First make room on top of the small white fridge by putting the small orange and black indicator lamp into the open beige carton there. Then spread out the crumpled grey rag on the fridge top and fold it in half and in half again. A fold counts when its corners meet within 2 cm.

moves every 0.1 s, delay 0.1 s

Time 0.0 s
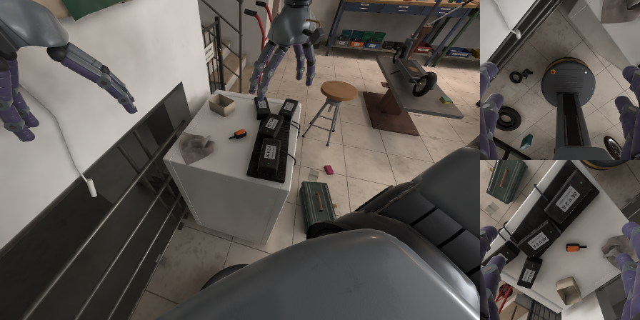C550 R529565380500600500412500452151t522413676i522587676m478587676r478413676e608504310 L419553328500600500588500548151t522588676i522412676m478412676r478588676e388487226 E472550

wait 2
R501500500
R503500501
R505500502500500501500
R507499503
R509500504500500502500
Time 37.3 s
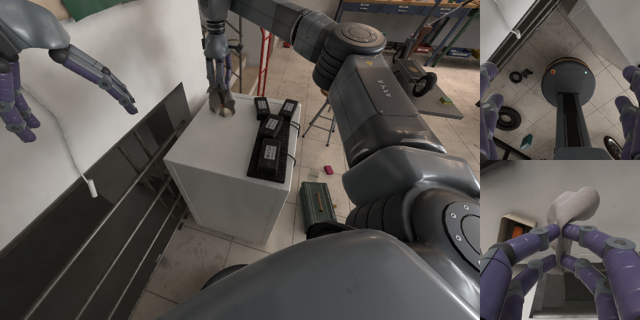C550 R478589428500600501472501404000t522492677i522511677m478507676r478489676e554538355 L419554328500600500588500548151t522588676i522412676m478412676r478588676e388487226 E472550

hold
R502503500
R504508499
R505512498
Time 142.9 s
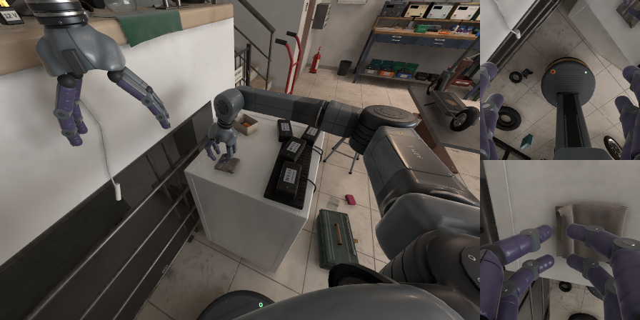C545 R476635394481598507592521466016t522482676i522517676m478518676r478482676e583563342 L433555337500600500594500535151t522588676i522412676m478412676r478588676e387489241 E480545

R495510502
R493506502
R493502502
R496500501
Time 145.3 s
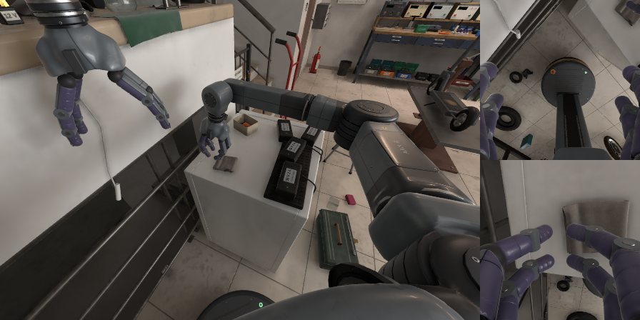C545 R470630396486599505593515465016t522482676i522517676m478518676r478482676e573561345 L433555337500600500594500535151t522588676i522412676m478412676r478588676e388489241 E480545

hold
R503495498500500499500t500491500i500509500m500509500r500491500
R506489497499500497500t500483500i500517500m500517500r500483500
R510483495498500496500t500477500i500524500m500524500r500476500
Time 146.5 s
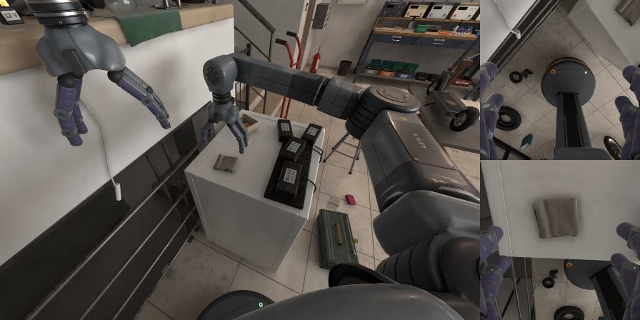C545 R484611391500600501594500465147t522417676i522583676m478583676r478416676e579553344 L433555337500600500594500535151t522588676i522412676m478412676r478588676e388489241 E480545

R521480497t500495499
R521481498t500498499e516491493
R522481498
R522483498t500501500
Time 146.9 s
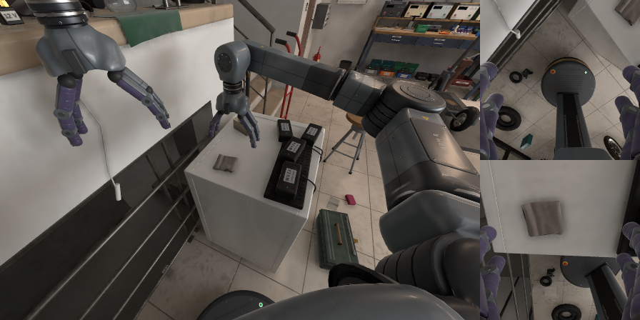C545 R493602390500600501594501465151t522412675i522588676m478588676r478412676e586550341 L433555337500600500594500535151t522588676i522412676m478412676r478588676e388489241 E480545

R521486499
R518490499
R513493500
R506496500
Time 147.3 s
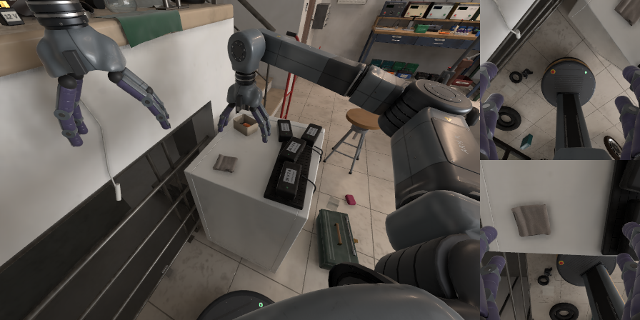C545 R503596390500600501594501465151t522412675i522588676m478588676r478412676e593548337 L433556337500600500594500535151t522588676i522412676m478412676r478588676e387489241 E480545

hold
hold
hold
hold
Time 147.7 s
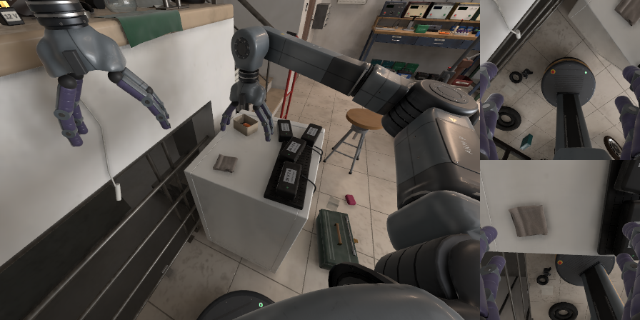C545 R504595390500600500594500465151t522412675i522588676m478588676r478412676e594548337 L433556337500600500594500535151t522588676i522412676m478412676r478588676e388489241 E480545

hold
R500500500
hold
hold
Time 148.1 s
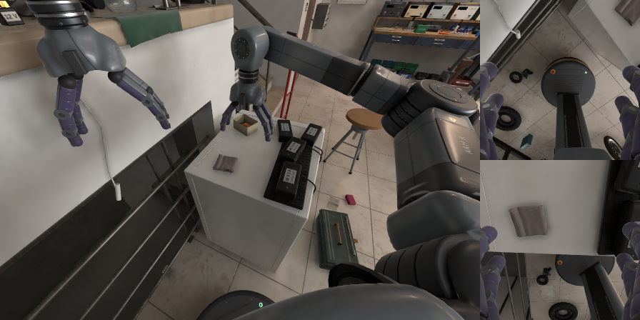C545 R504595390500600500594500465151t522412675i522588676m478588676r478412676e594548337 L433556337500600500594500535151t522588676i522412676m478412676r478588676e387489241 E480545

hold
hold
hold
hold
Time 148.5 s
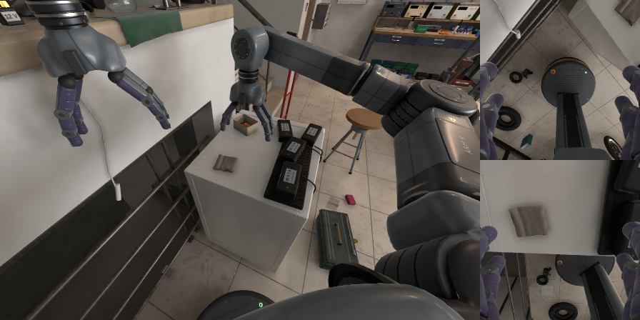C545 R504595390500600500594500465151t522412675i522588676m478588676r478412676e594548337 L433556337500600500594500535151t522588676i522412676m478412676r478588676e388489241 E480545

done
